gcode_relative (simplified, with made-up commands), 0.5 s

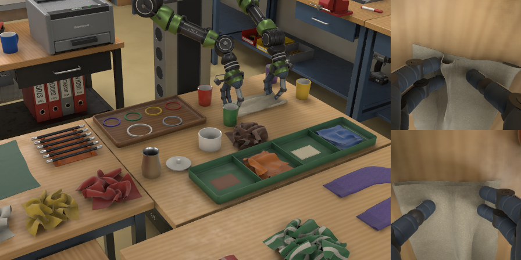R 333 -30 25, 0 1 -100, -100 0 0, 50, tips 0 -33 145, 12 35 147, -12 32 147. L 335 181 19, -3 -12 -99, 100 5 -4, 26, tips 0 20 146, 12 -26 147, -12 -20 147. Base. Camera 1860 -1159 1003, -73 46 -50, 52 85 1

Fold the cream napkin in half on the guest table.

T1 G91 G1 X-2.4 Y-1.7 Z6.1 A0.0 B0.0 C0.0 S47.9
T1 M100 (index) 0.0 -0.6 -0.9
T2 G91 G1 X-0.2 Y-0.4 Z-1.6 A0.0 B0.0 C0.0 S24.5
T2 M100 (index) 0.0 1.5 0.5
T2 M100 (middle) 0.0 1.7 -0.1
